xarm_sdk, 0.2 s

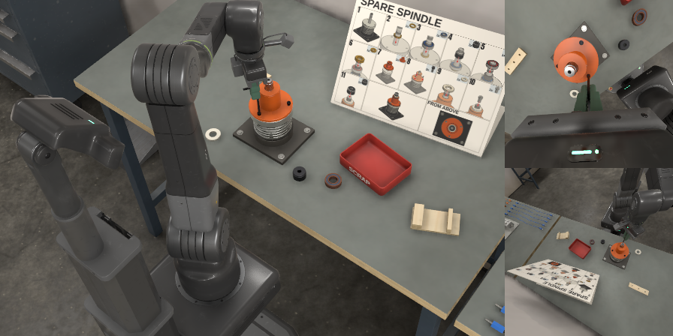R 414 130 199, 0 0 -100, -59 -81 0, 4. Base. Camera -405 -671 1349, 43 45 -78, 64 -77 -9
arm.set_servo_cartesian([414.3, 130.5, 198.7, 179.8, 0.0, -36.4])
arm.set_gripper_position(34)
base.move(0.0, 0.0, 0.0)

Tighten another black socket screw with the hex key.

arm.set_servo_cartesian([413.6, 129.0, 198.4, 179.8, -0.3, -13.8])
arm.set_gripper_position(0)
base.move(-0.1, 0.0, 0.0)
